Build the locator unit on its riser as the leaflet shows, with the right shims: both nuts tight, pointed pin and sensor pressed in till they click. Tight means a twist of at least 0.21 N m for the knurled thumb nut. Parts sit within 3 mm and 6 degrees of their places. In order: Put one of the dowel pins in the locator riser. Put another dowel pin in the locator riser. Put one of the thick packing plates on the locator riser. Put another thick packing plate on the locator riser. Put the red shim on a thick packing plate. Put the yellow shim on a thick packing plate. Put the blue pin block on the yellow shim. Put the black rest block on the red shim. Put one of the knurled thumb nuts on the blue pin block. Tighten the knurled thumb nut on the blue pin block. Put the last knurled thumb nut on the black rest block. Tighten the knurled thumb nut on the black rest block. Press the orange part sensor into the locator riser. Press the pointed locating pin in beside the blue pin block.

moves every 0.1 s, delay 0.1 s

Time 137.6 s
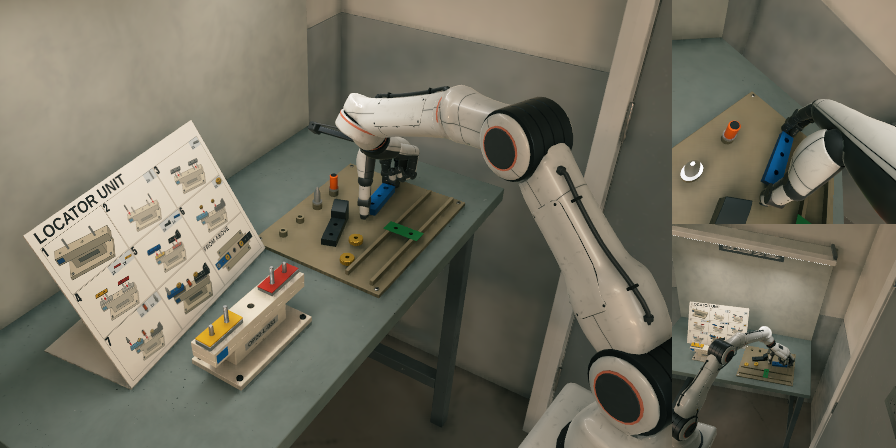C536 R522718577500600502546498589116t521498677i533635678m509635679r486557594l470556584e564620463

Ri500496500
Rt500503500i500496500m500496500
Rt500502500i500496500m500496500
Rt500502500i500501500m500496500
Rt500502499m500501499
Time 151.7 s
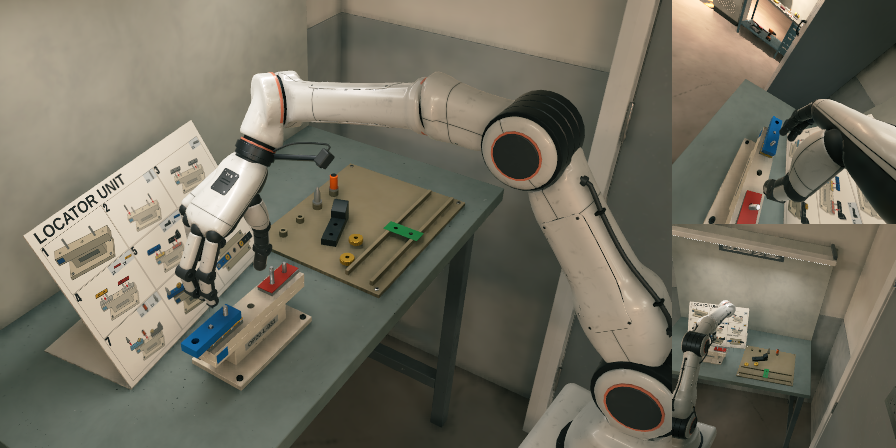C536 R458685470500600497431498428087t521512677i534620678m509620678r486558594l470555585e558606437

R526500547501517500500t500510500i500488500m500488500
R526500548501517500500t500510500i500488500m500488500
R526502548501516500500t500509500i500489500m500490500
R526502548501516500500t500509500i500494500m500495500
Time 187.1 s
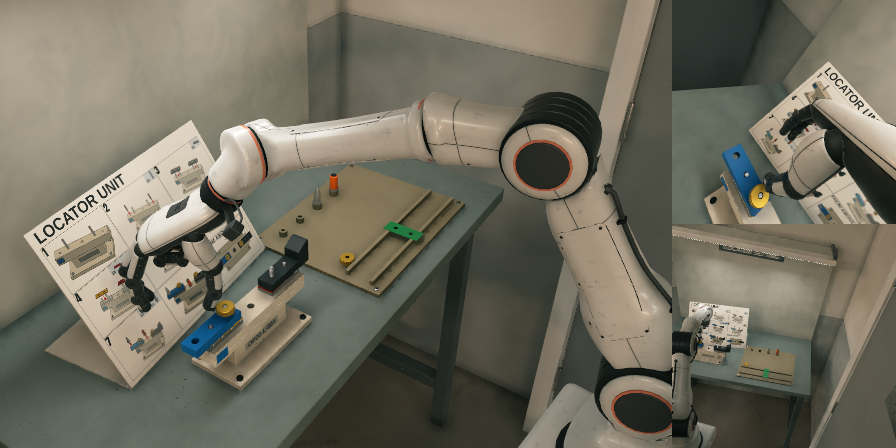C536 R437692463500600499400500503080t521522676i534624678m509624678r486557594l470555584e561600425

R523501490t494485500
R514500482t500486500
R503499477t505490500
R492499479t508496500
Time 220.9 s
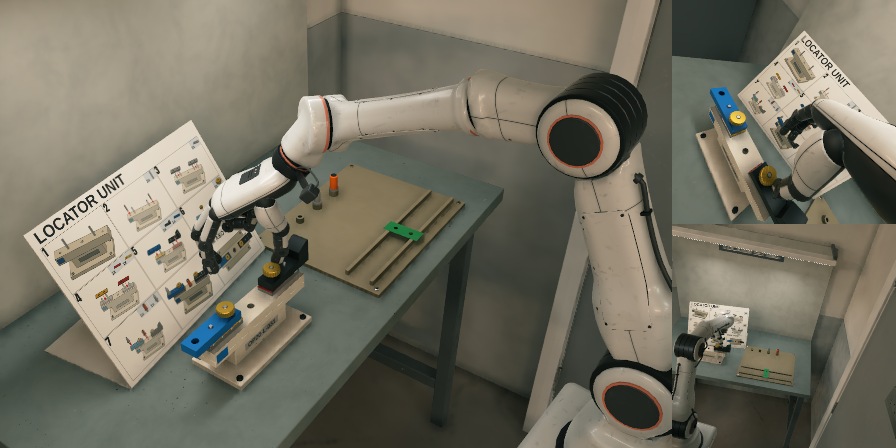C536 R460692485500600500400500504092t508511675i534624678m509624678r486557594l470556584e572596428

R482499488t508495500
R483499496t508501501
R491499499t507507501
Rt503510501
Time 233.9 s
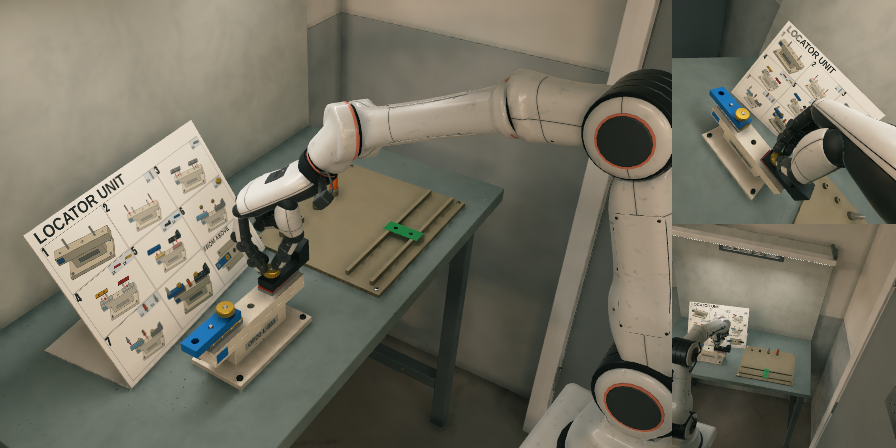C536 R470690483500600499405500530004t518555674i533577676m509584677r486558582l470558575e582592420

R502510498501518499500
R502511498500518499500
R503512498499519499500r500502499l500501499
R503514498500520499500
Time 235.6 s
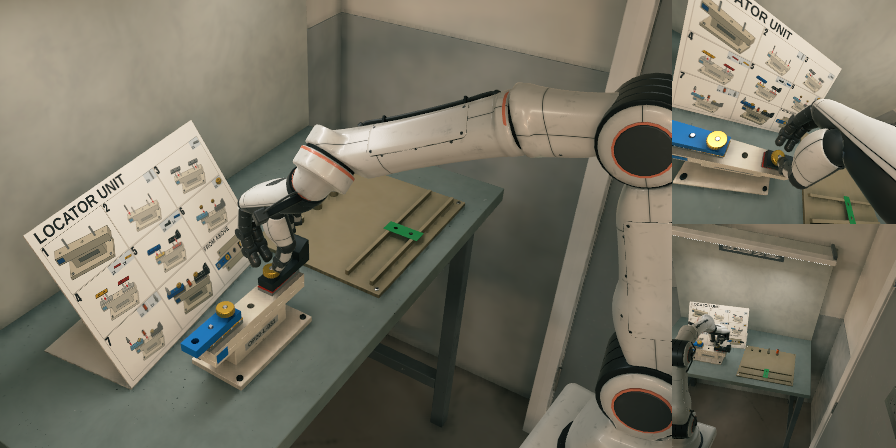C536 R470691483500600501435499576021t514554672i534596678m509597678r486558589l469556581e582591416

Rt513467506m500501500
Rt513466506i499498500m500499500r500500503
R501497499t501496501r500500502l501500502
R501485500t495510499r500499502
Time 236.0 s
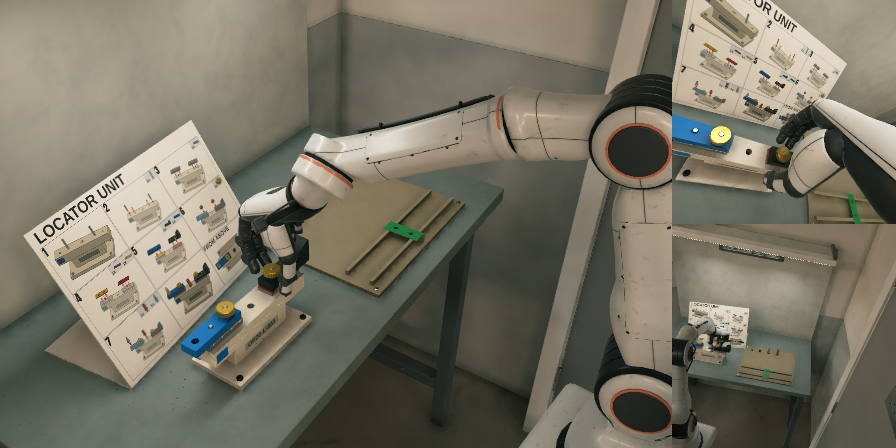C536 R470693482501600500435501576058t527520678i534599678m509599678r486558592l469556583e581592416

R501477499t494513499
R501474499t497508499l500499501
R501480499t499504500
R501491500
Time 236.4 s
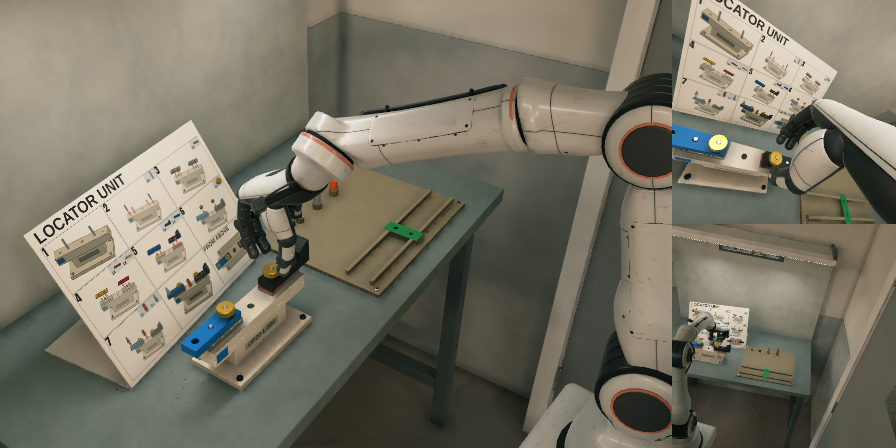C536 R470685482500600500435500576045t521533677i533599678m509599678r486557594l469555585e584591415

R501499500l501500500
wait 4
R501500500
hold
hold
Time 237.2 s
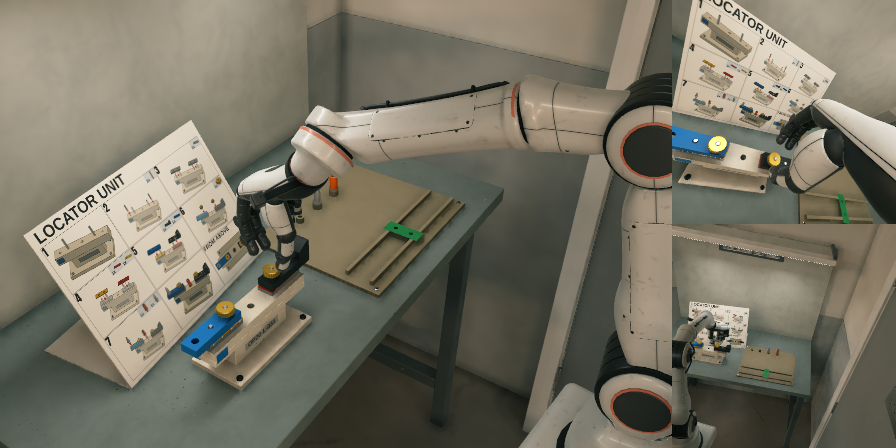C536 R470684481500600500435500576044t521534677i533599678m509599678r486557594l470555585e584591415

hold
R501503500500493500500
R500507501500486500500
R501508502500484501500
R502508502500484501500
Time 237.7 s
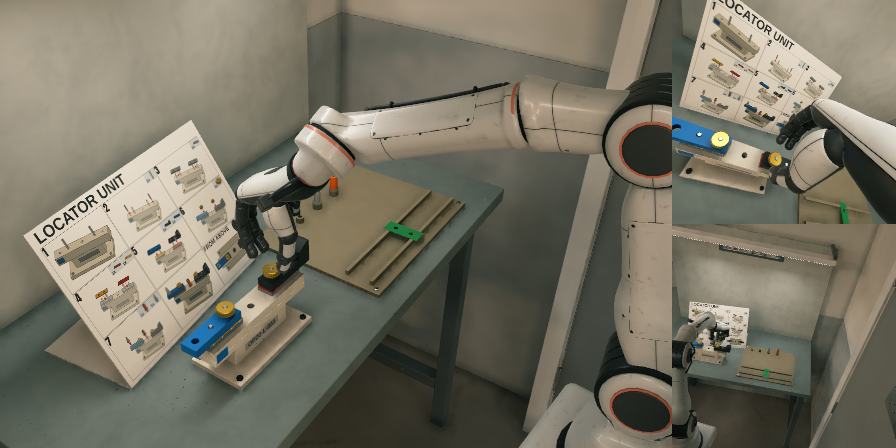C536 R470686482501600500428501569044t521534677i533599678m509599678r486557594l470555585e584591415

R502507502500483501500
R501507502499483500500
R501507502499484500500
R502507502499484501500
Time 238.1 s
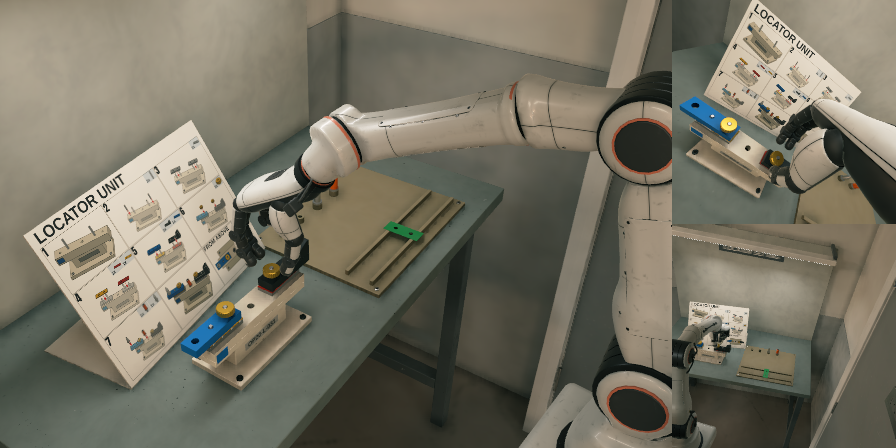C536 R470689482501600500413501549044t521534677i533599678m509599678r486557594l470555585e583591417

R502507501500484501500
R501506501500485501500
R501503500499490501500
hold
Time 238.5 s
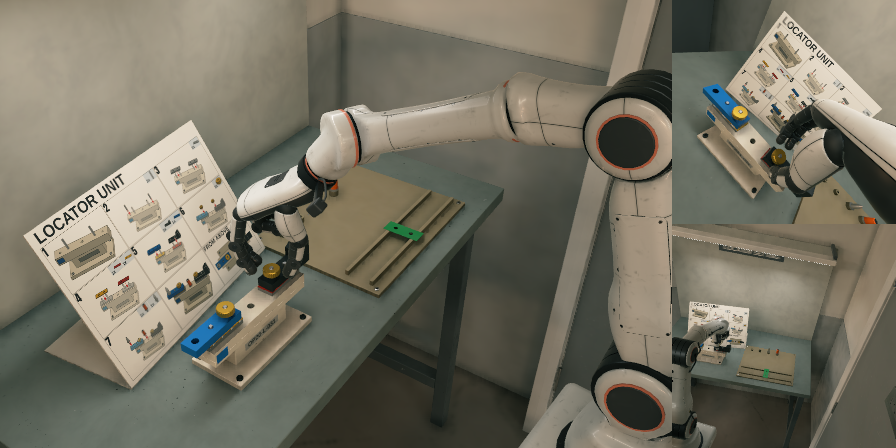C536 R470692483501600500404500527044t521534677i533599678m509599678r486557594l470555585e581592421

hold
R501500500
Rt500504500i500497500m500498500
Rt500506500i500494500m500495500
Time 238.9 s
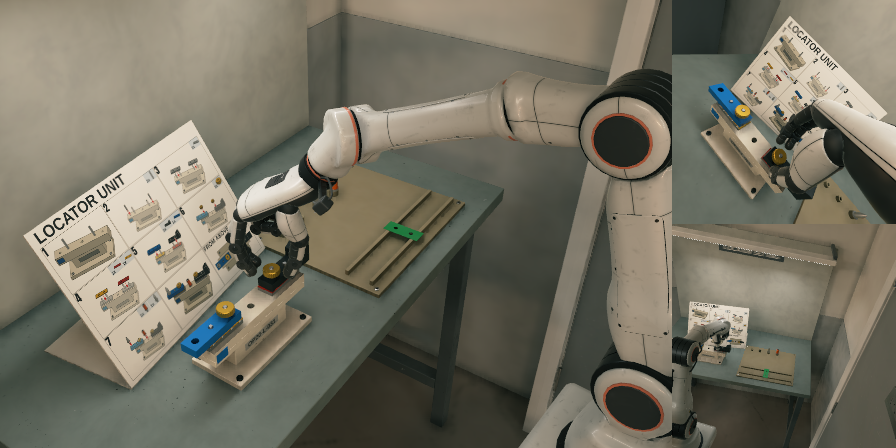C536 R470693483500600500403500524044t521534677i533599678m509599678r486557594l470555585e580592421

hold
Rt500505500i500494500m500495500
Rt500505500i500494500m500495500
Rt500505500i500494500m500495500
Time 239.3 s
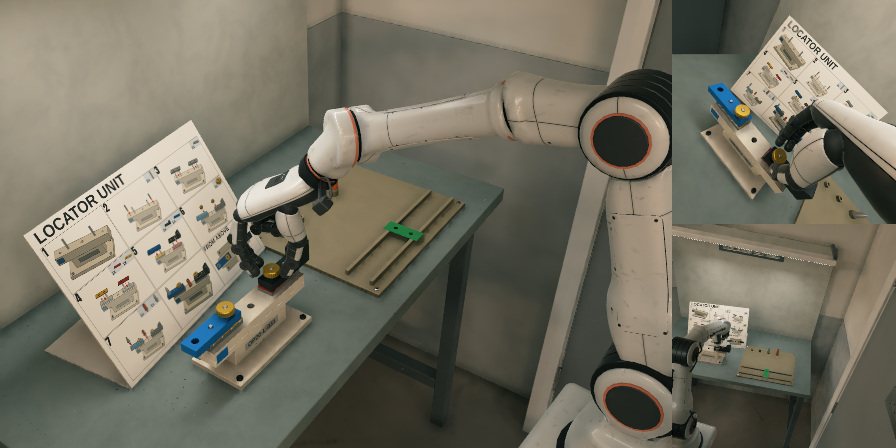C536 R470693483500600499403500524032t522540677i533592678m509594678r486557594l470555585e580592421

Rt500500499i500494500m500495500
Rt500499499i500494500m500495500
Ri500499499m500495500
Ri500500499m500495500
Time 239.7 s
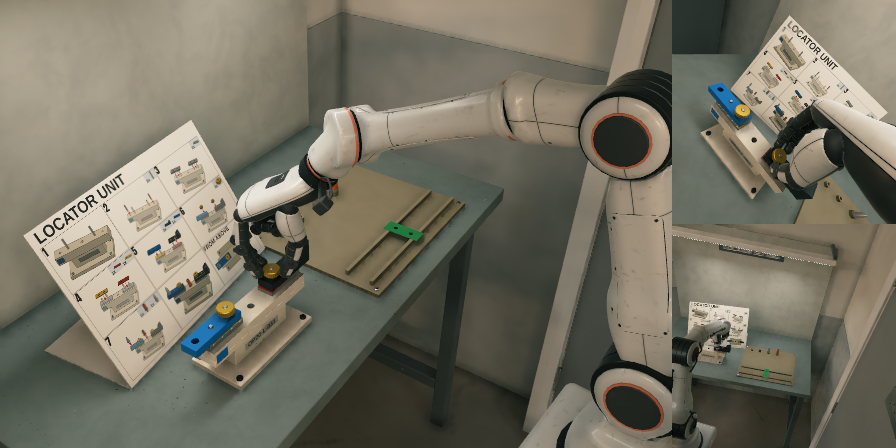C536 R470693483500600499403500524024t521541676i534586679m509586678r486557594l470555585e580592421

R501499499500501500500m500495500
R501500499500507500500t500507499i499494499m500498499r500500499l500500499
R502501499500514500500t502521494i498488496m500492495r500501496l500501497
R502501499500517500500t504534488i497483494m499486492r500500496l501500496
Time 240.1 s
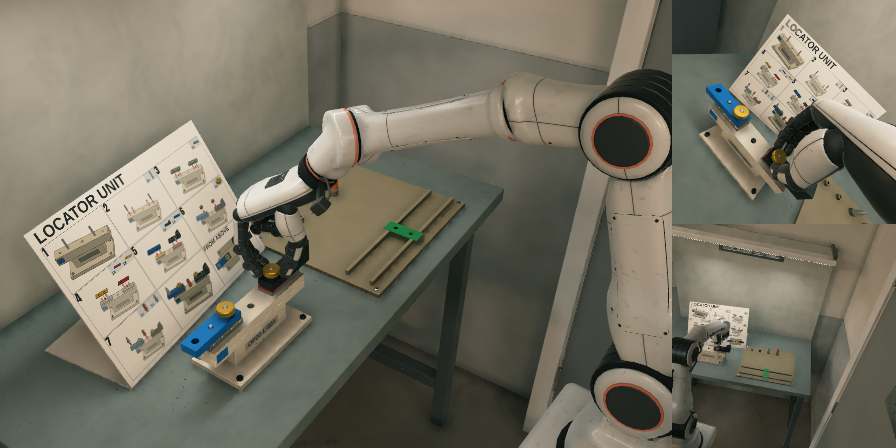C536 R470693483500600499404500528023t521541676i534585678m509584679r486557594l470555585e581592421

R501501499501517500500t505536487i497482494m499483492r500500496l501501496
R501501499501517499500r500500496l501501496
R501502499500517499500t509535488m499482492r500500496
R501502498500517499500r500501496l500501497
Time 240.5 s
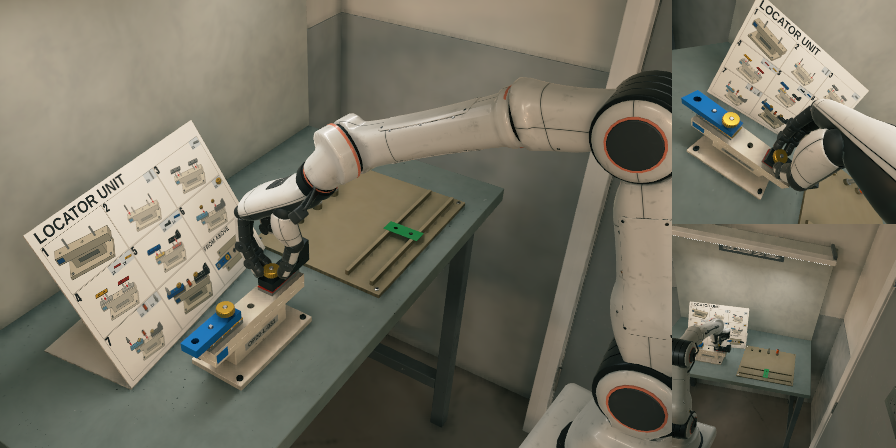C536 R470693483500600499414500551019t516544676i534582678m509585678r486557588l470557579e582592418

R501503498501517499500t513535487r500501496l500501497
R502504498501517499500
R502504498500518499500t517535487r500501496l500501497
R502504499499518499500
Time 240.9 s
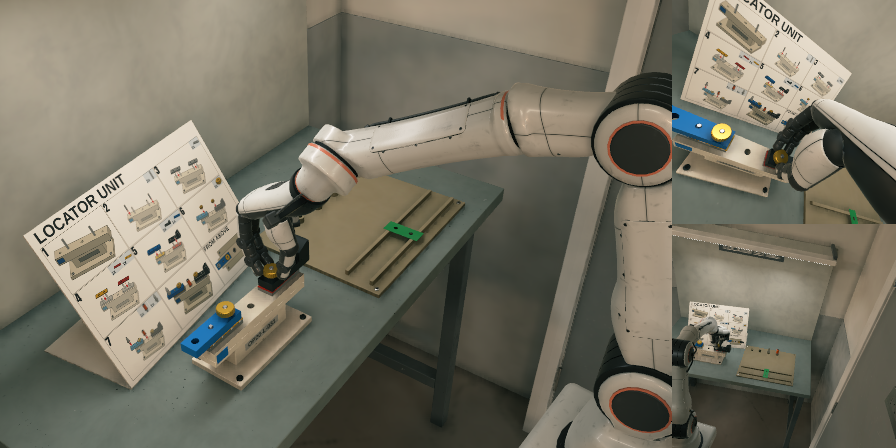C536 R470693483499600500429499571017t512545675i534581677m509585678r486558584l470558576e582591416

R501504499499517499500t520534488i496485494m499481491r500501497l500501497
R501504499500511499500t521534488m499480491r499502498
R502504499500505499500
hold
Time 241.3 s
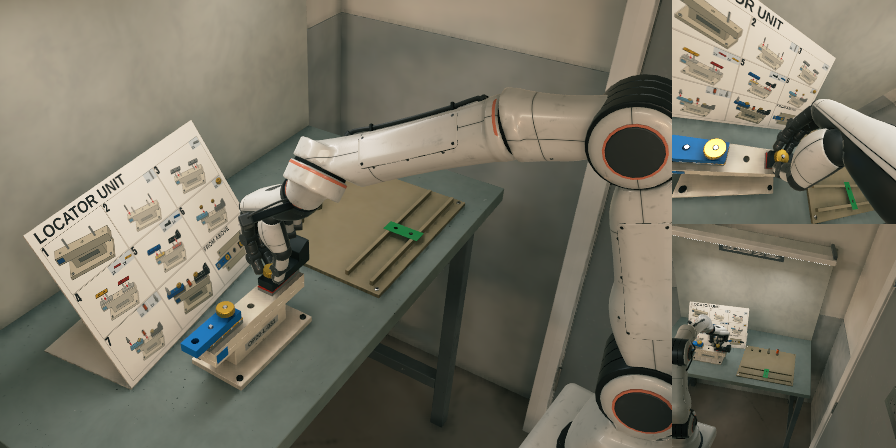C536 R469693482499600501446499584018t518544676i534580677m509586678r486559580l469559572e579592416

hold
Rt511527491i497489496m499484493r500501500
Rt504509498i499496499m499494498
Rt500499500i500501500m500501500r500499500
Rt500499500i500501500m500501500r500499500
Rt501498500i500502500m500502500
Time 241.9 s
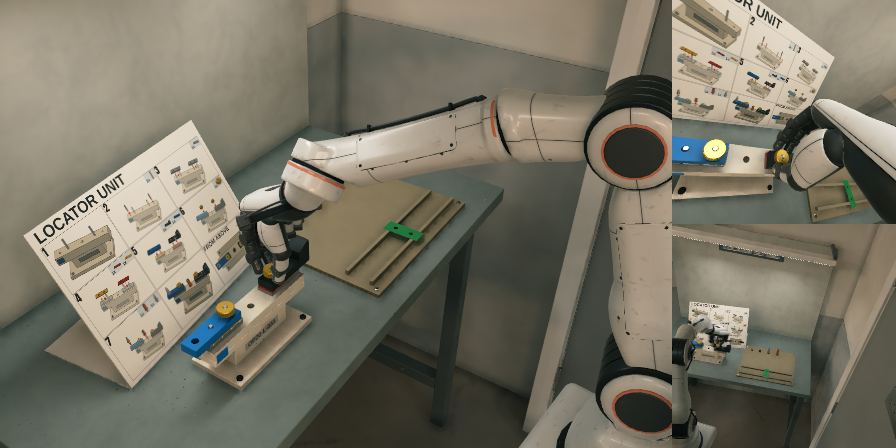C536 R469693482499600501446499584021t517542676i535582678m509587677r486560580l469559572e579592416

Rt501498500i500502500m500502501
Rt502495500i500507500m500506501r500500502l500499502
Rt503491500i499516500m500513501r500497504
Rt503494500i499514500m500515501r500498508l500499506
Rm500515502l502496506
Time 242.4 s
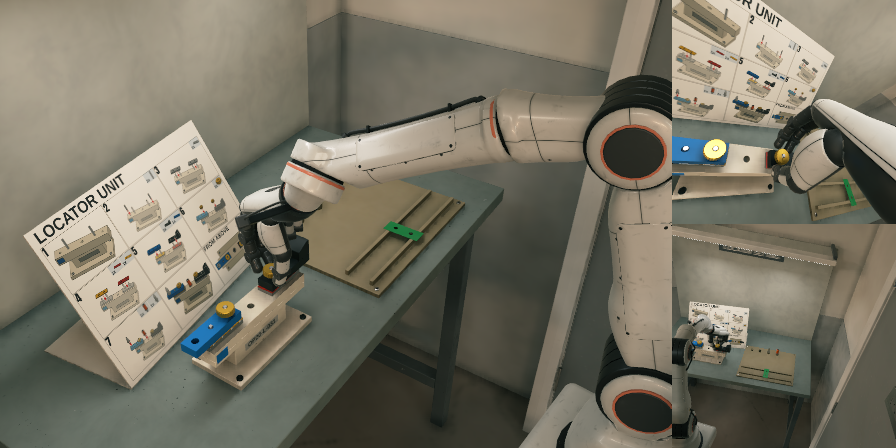C536 R470693482500600500447499585033t519536676i534590678m509590676r486558582l469558574e579592416

R501501500t501501501m500512503r500500504l501498507
R501493500m500499501r500500503l501499506
R501485500m500495500r500500503
R501476500m500494500r500500503
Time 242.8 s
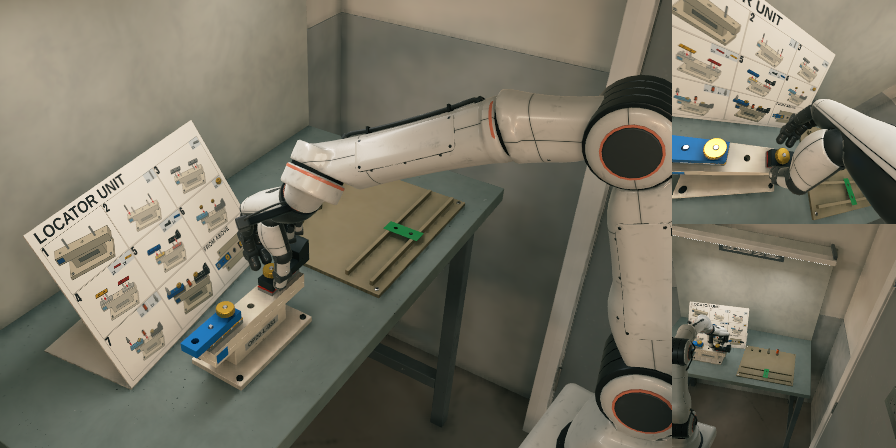C536 R470693482500600500447500585047t521534677i534599678m509605679r486557589l469555582e579592416

R502473500r500500503l501500501
R502482500m500499500r500500503
R501494500
hold
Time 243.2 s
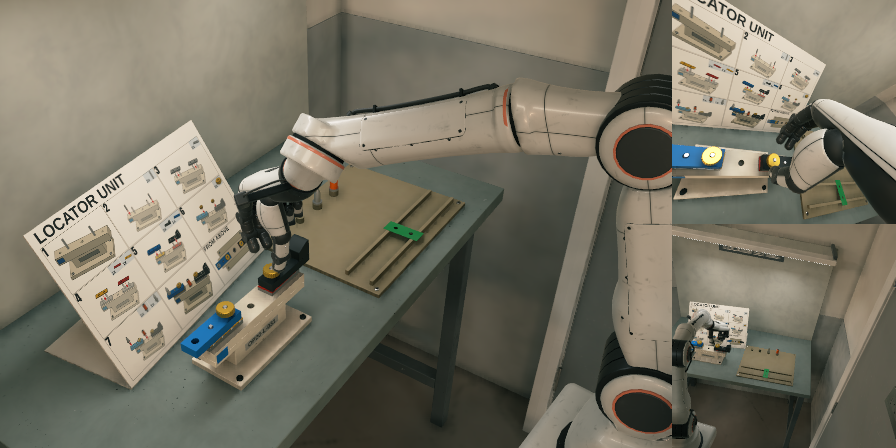C536 R470684482500600500447500585044t521534677i534599678m509599678r486557593l470556584e582591415

hold
R506496515t501504500i500499501m500496500
R510492530i500497501m500495500
R512492542500499500500i500496500
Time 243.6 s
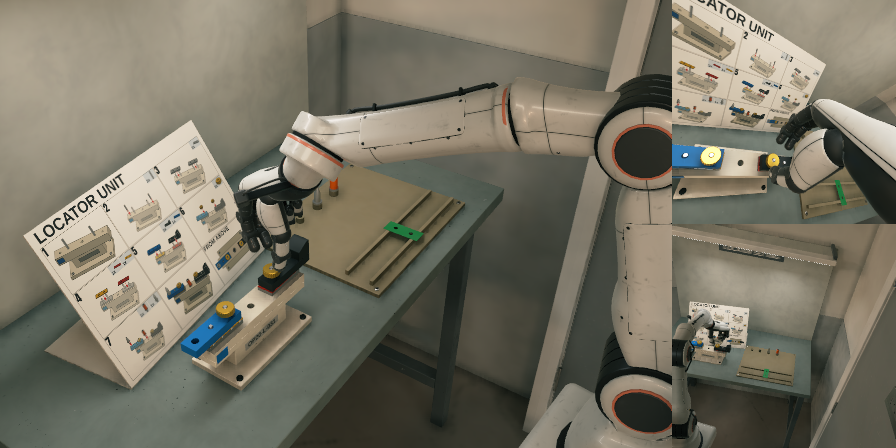C536 R470684484500600500447500585042t521535677i534599678m509598678r486557594l470556584e582591415

R512494546t500504499i500498499m500498499r500500499
R513496549501499501500t500501500i500498500r499500500
R514495549501499501500
R515497550
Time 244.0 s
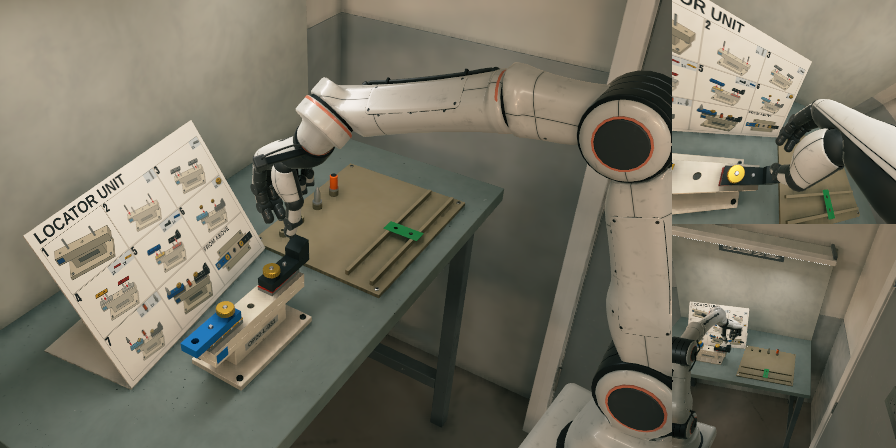C536 R476681506500600500445500584034t522539677i534595678m509594677r486557593l470556584e579593423

R515498550501499501500
R515501549r501500500
R516501550502499501500
R515502549
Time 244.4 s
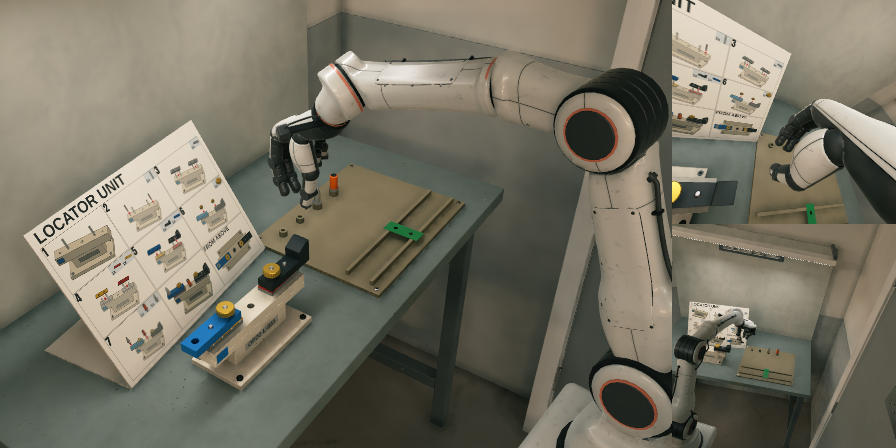C536 R481681526500600499444500583034t521539677i534594678m509594677r486557594l470556584e576596430

R515503549
R515506549501499501500
R515508549
R515510548
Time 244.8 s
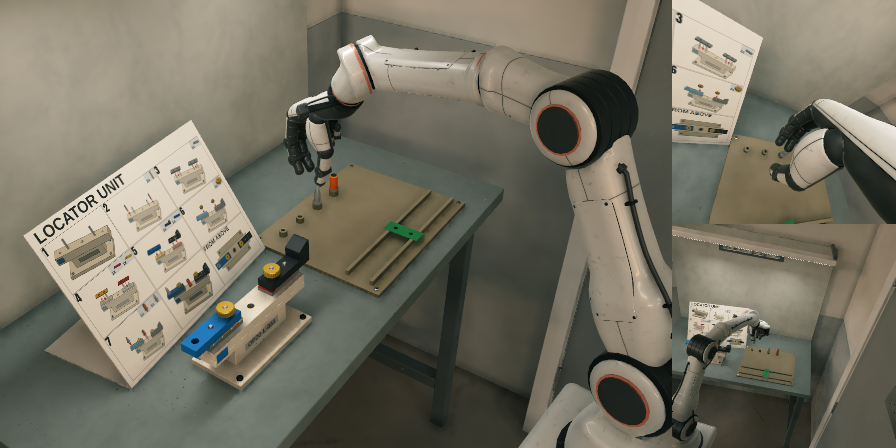C536 R487683547499600500443500582034t521539677i534594678m509594677r486557594l470556584e573601442

R515513547502500501500
R514516546502499501500
R512518544
R511523541
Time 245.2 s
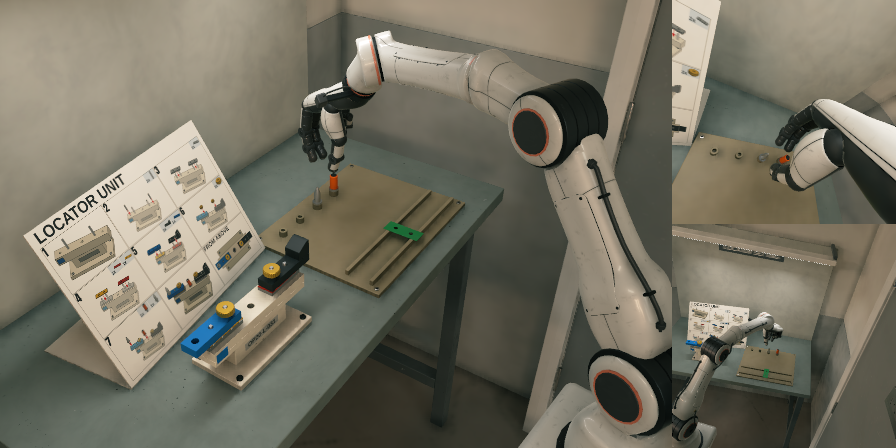C536 R494689571499600500441499581034t521539677i534594678m509594677r486557594l470556584e570614460

R510528535502499501500
R507528525
R505524515
R502514505
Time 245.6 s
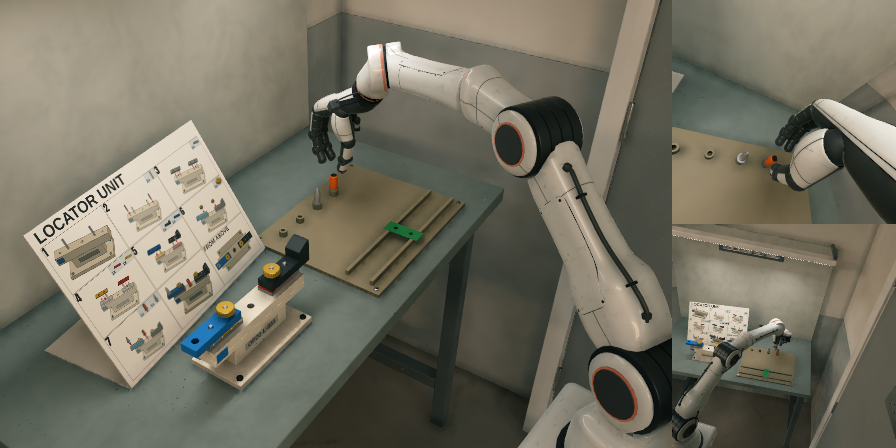C536 R497700584499600501440499580034t521539677i534594678m509594677r486557594l470556584e569623468

R501504500
hold
hold
hold
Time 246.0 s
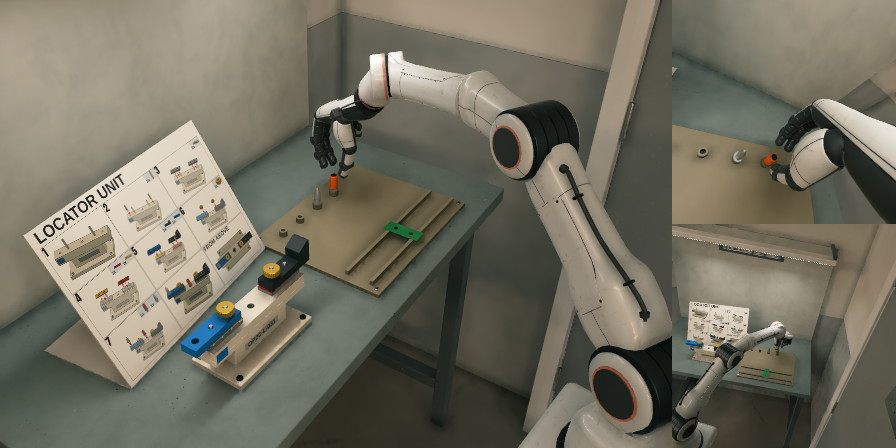C536 R498703586498600502440497580034t521539677i534594678m509594677r486557594l470556584e569624469

hold
R500499498
R499499498
hold
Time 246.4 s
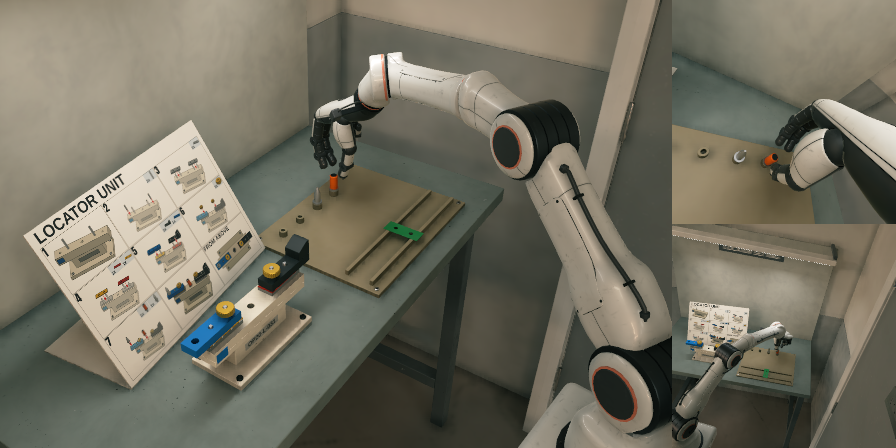C536 R498703585498600502441497580034t521539677i534594678m509594677r486557594l470556584e569624469

hold
hold
R499505498
R498511498
R498513498
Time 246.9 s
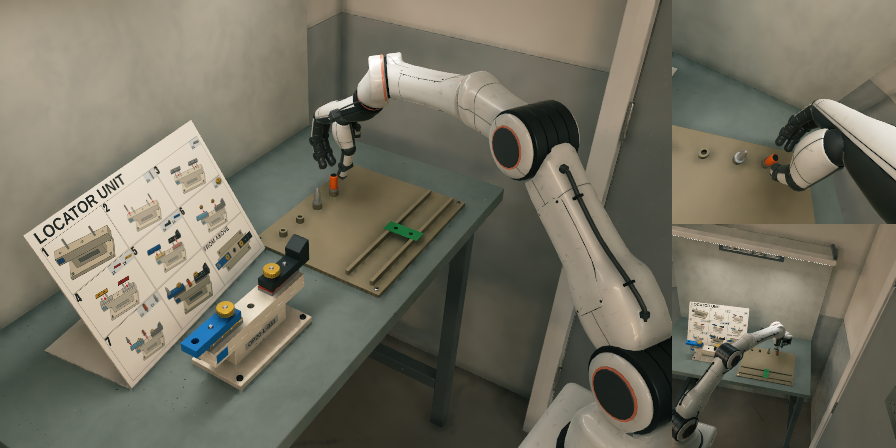C536 R497704585498600502441497580034t521539677i534594678m509594677r486557594l470556584e568624469

R499509499
R500507499
R501508499
R501507499
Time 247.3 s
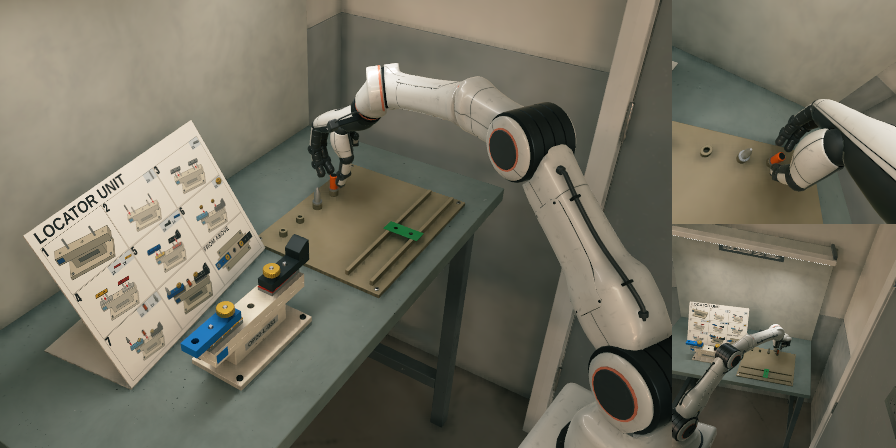C536 R496710585498600502441497580034t521539677i534594678m509594677r486557594l470556584e568625470

R500505499
hold
hold
hold
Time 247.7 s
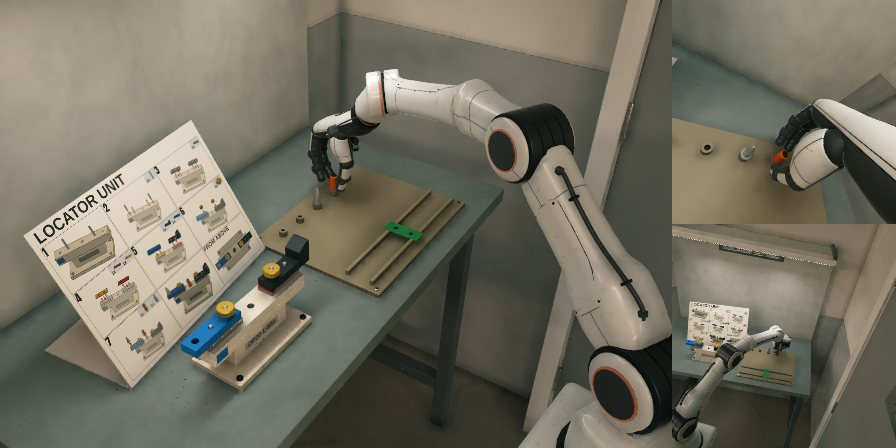C536 R496712585498600502441497580034t521539677i534594678m509594677r486557594l470556584e567626470

hold
R501500499
R502501499
R502501500
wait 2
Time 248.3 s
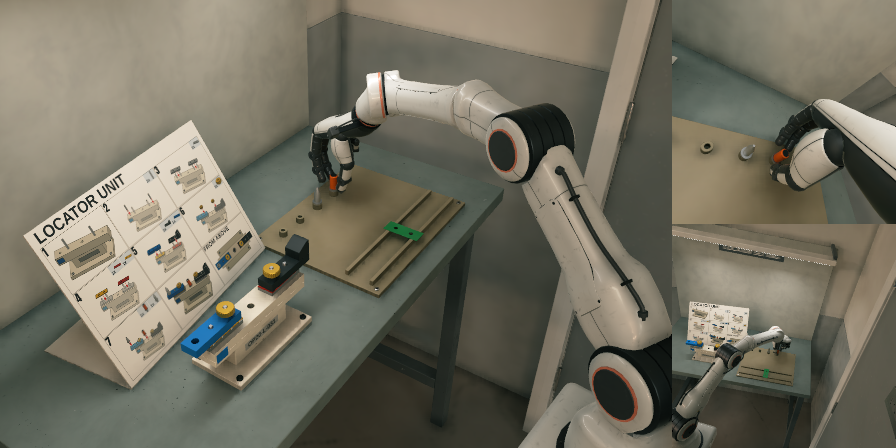C536 R497712585498600502441497580034t521539677i534594678m509594677r486557594l470556584e568626470

hold
Rt500506500i500494500m500496501
hold
Rt500506499i500494499m500495500
Rt500505500i500494500m500494500
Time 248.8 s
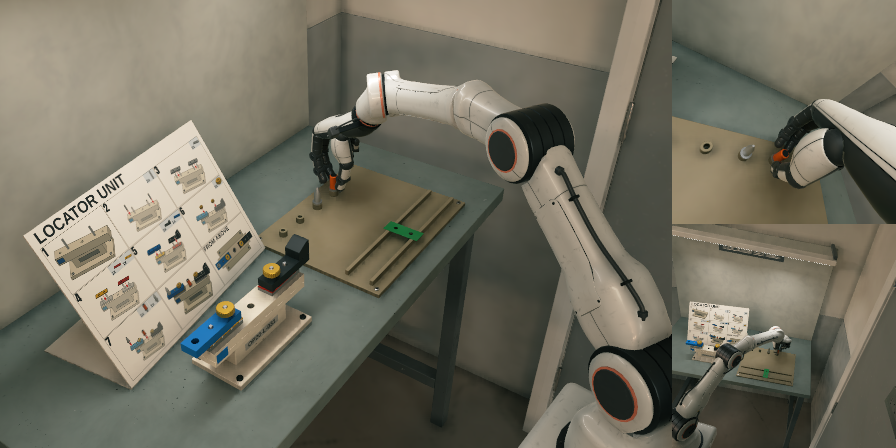C536 R497713585498600502441497580024t522544677i534589678m509590678r486557594l470556584e568626470

Rt500504500i500495500m500494500
Rt500503500i500495500m500495500
Rt500505500i500494500m500494500
Ri500494500m500494500
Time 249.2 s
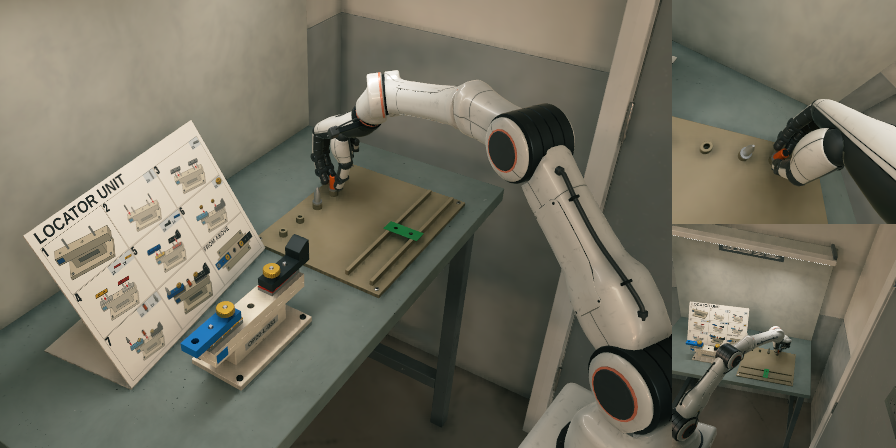C536 R497713585498600502441497580014t522548677i534583678m509583678r486557594l470556584e568626470

Rt499500500i500494500m500494500
Rt500503499i500498499m500498499
Rt501513496i499496498m500495497r499500498l500500499
Rt502523493i498493497m499492495r500500496l500500496
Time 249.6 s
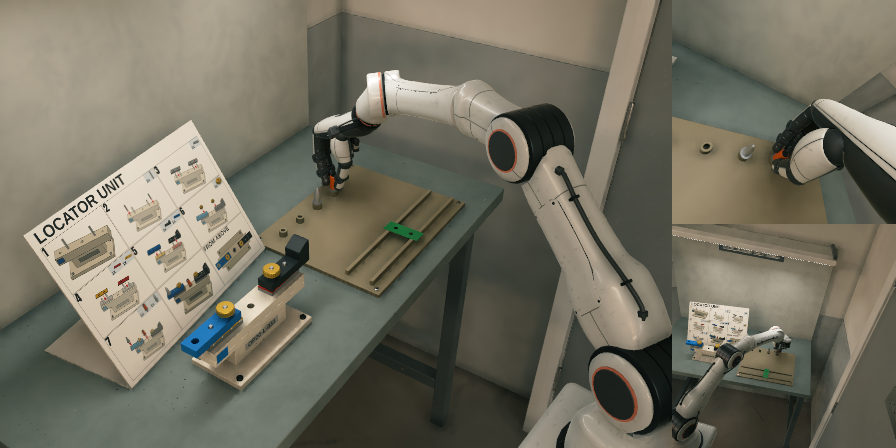C536 R497712585498600502441497580010t522548677i534578678m509580679r486557594l470556584e568626470

Rt502527490i497489496m499488494r500500496l501500496
Rr500500496l501501496
Ri497488495m499487494r500500496l501501496
Rt501524492r500500496
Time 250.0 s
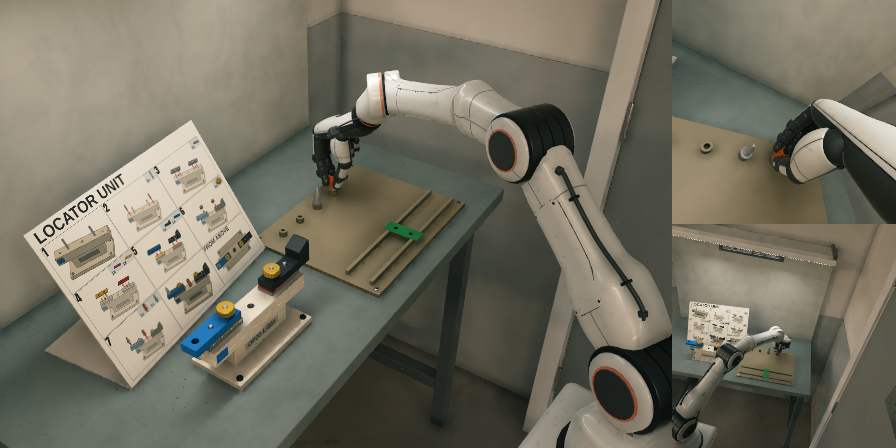C536 R497713585498600502441497580006t522552676i534579678m508580678r486557588l470556579e568626470

R501497499t501521493i498489496m500489495r500501496l500501497
R501495499t500516495i498491497m500491496r500501496l500501497
R500492499r500501496l500501497
R500490499r499501497l500501497
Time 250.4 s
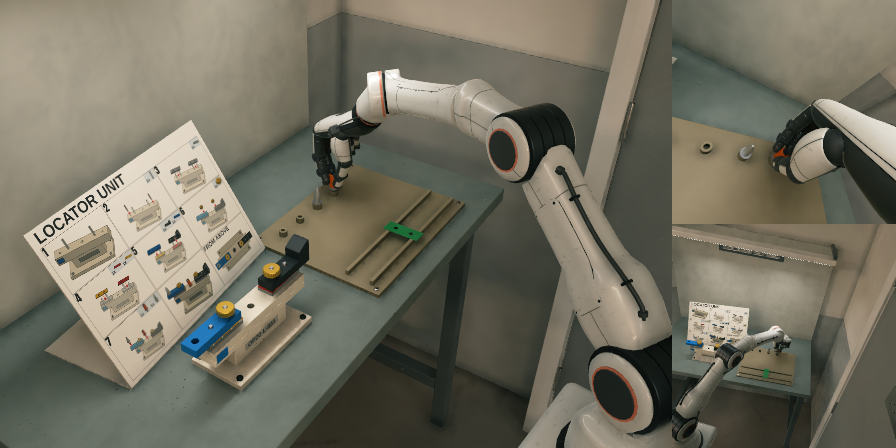C536 R497712585498600502441497580006t522552676i534578678m508580678r486557583l470558575e568625470

R500485499r499502498
R500480499
R500482499r500502499l500501499
R500490499
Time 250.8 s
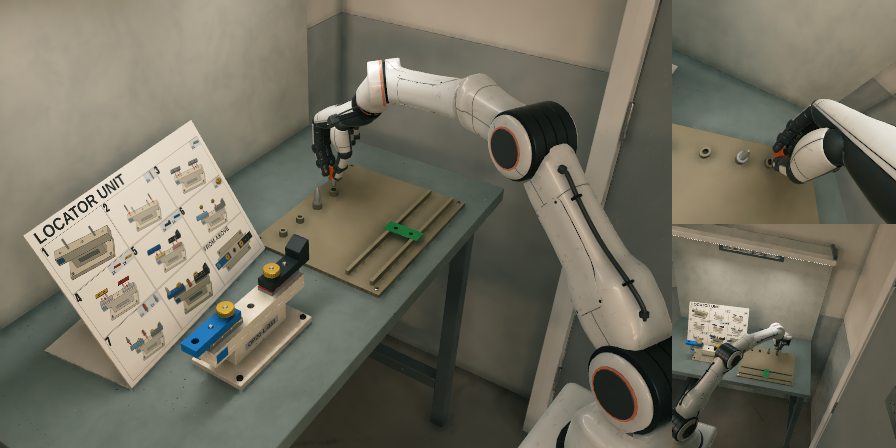C536 R497705585498600502441497580006t522552676i534578678m508580678r486559581l469559573e568624469

Rr500502499
hold
R501499499
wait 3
R501498499
hold
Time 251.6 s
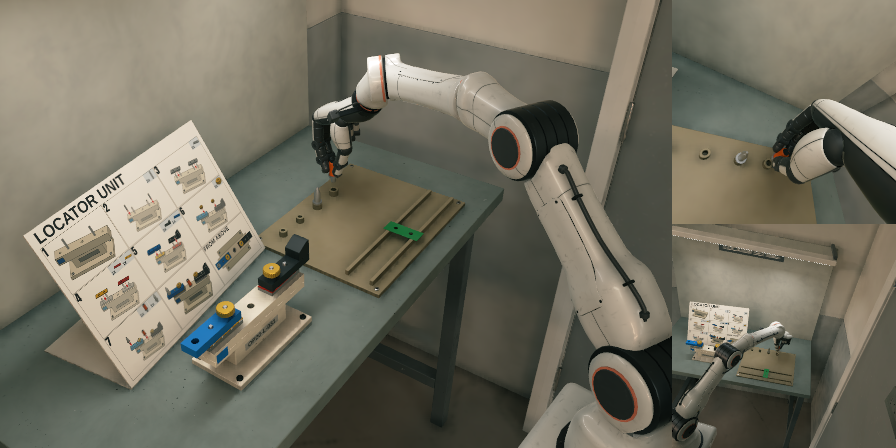C536 R497704585498600502441497580006t522552676i534578678m508580678r486561580l469559572e568624469

R501499499
hold
R500496498
R499481492500498500500
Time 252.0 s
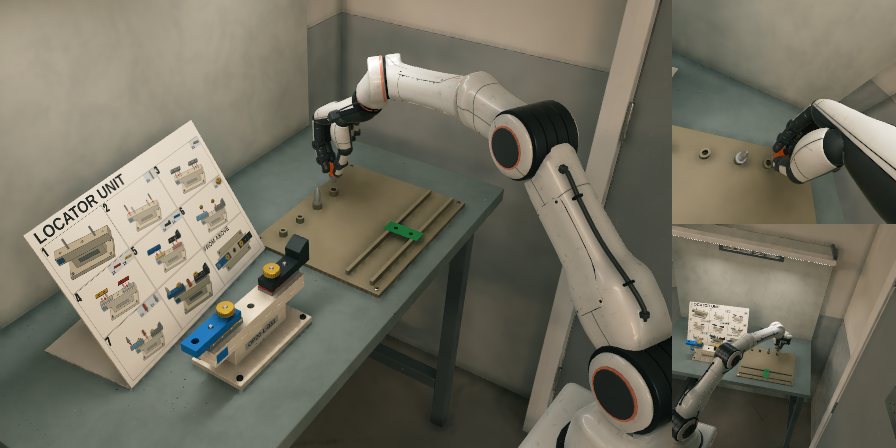C536 R497704585498600502441497580006t522552676i534578678m508580678r486561580l469559572e568624469

R497464485500496500500
R493456475500495500500t499518494m500490495
R489460466500494499500t499520493i498490496m500489495
R487466459500493499500t500523492i498489496m500488494
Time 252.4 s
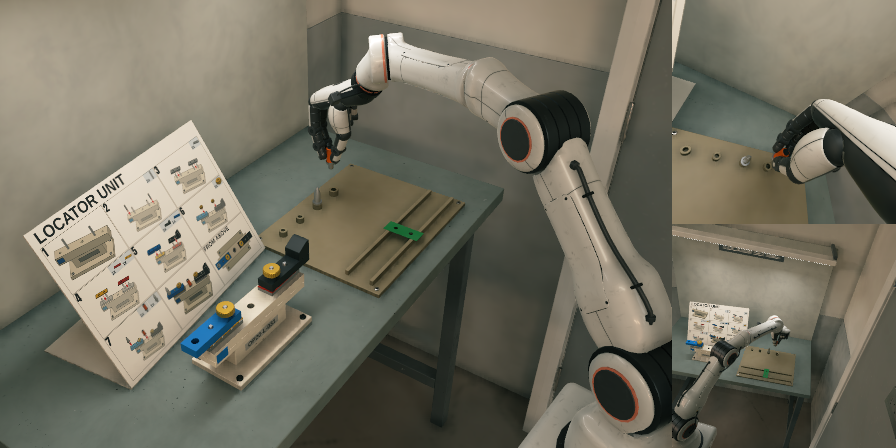C536 R495690577498600502436497577006t522552676i534578678m508580678r486561580l469559572e570618464

R487471455499492500500t500524491i497488495
R486476453499492500500m499487494
R486480453499493499500
R485484450498493499500
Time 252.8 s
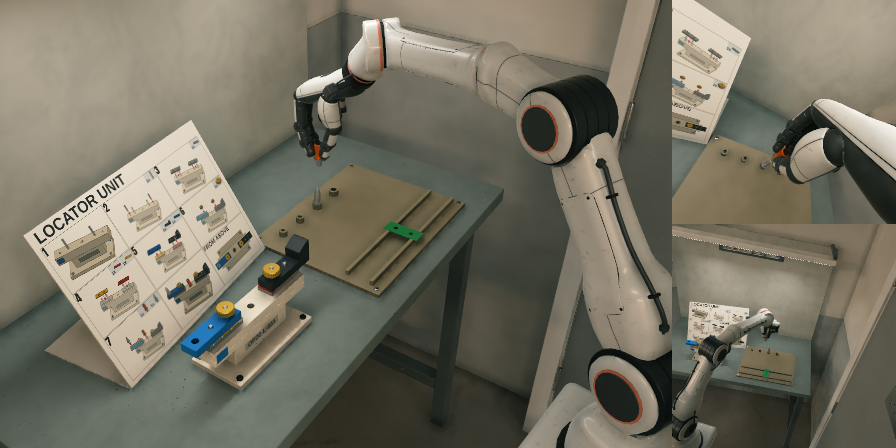C536 R489678559498600503428496569005t522552676i534578678m508580678r486561580l469559572e572607452

R485486448498492500500
R486490447499492500500
R486493447499493499500
R485496447499493499500
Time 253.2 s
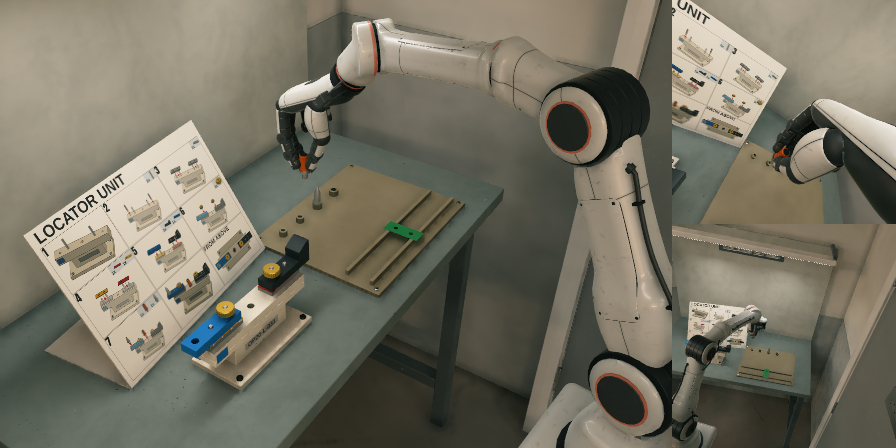C536 R481673534498600502420497560005t521552676i534578678m508580678r486561580l469559572e576597436

R484496448499492500500
R485498446498492500500
R487499446498493500500
R487502447499493500500
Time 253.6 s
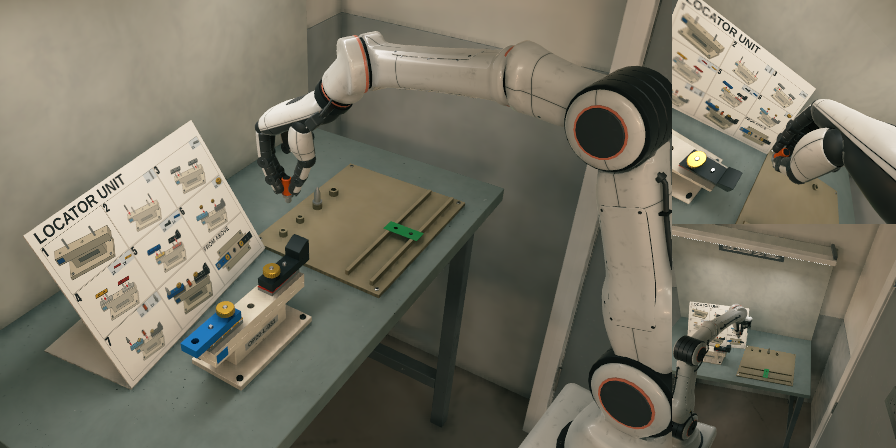C536 R475672514498600502415497552005t521552676i534578678m508580678r486561580l469559572e579594428

R487504448499492500500
R486508448499492499500
R486511449499493500500
R485517450499493500500
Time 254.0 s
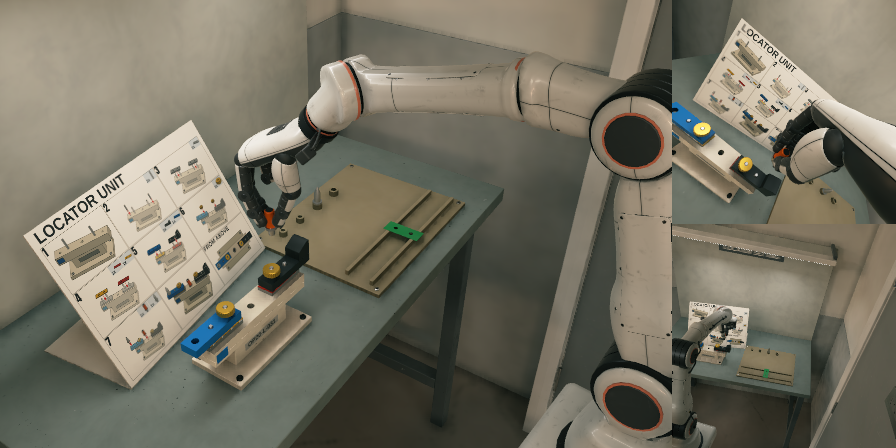C536 R469675491499600502409498542005t521552676i534578678m508580678r486561580l469559572e583592420

R486521454499493500500
R488524463499493500500
R492523473499495500500
R495522484499497501500
